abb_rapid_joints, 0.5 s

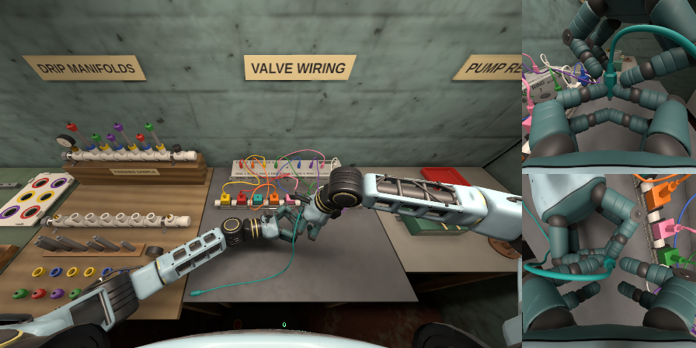R joints 76 59 -93 129 72 -69 91, 382 -134 137, 12 21 -97, 94 -34 4, 22, tips 19 -19 108, 19 19 109, -19 19 109, -19 -19 109. L joints 18 23 -60 91 133 -26 -17, 390 -131 123, 18 -98 -2, -98 -18 1, 3, tips 19 10 108, 19 -9 108, -19 -4 108, -19 5 107. Torso joints 752. Base. Head 0 49. Camera 131 -1 649, 66 0 -75, 0 -100 0
T_ROB_R: MoveAbsJ [75.5,58.9,-93.0,128.8,71.6,-68.9,91.1], vmax, fine, tool0;
T_ROB_R: g_MoveTo 21.8;
T_ROB_R: Set_thumb [18.5,-18.5,108.3];
T_ROB_R: Set_index [18.6,19.5,109.1];
T_ROB_R: Set_middle [-18.6,19.2,108.9];
T_ROB_R: Set_ring [-18.6,-19.3,108.9];
T_ROB_L: MoveAbsJ [18.5,23.1,-60.2,91.4,132.7,-26.0,-16.8], vmax, fine, tool0;
T_ROB_L: g_MoveTo 2.8;
T_ROB_L: Set_thumb [18.6,10.5,108.0];
T_ROB_L: Set_index [18.6,-8.5,108.3];
T_ROB_L: Set_middle [-18.6,-4.2,107.5];
T_ROB_L: Set_ring [-18.6,4.5,107.1];
Set_torso [752.0];
Set_base [0.0,0.0,0.0];
Set_head [-0.1,48.7];

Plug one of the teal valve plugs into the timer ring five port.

T_ROB_R: MoveAbsJ [75.4,58.6,-93.1,128.5,71.5,-68.8,91.2], vmax, fine, tool0;
T_ROB_R: g_MoveTo 11.5;
T_ROB_R: Set_thumb [18.5,-12.9,108.6];
T_ROB_R: Set_index [18.6,14.5,109.1];
T_ROB_R: Set_middle [-18.6,14.2,108.9];
T_ROB_R: Set_ring [-18.6,-14.3,108.9];
T_ROB_L: MoveAbsJ [18.6,23.3,-60.4,91.6,132.7,-25.8,-16.5], vmax, fine, tool0;
T_ROB_L: g_MoveTo 0.0;
T_ROB_L: Set_thumb [18.6,-5.5,93.1];
T_ROB_L: Set_index [18.6,14.4,80.3];
T_ROB_L: Set_middle [-18.6,16.7,82.1];
T_ROB_L: Set_ring [-18.6,-16.4,81.3];
Set_base [0.1,0.0,0.0];
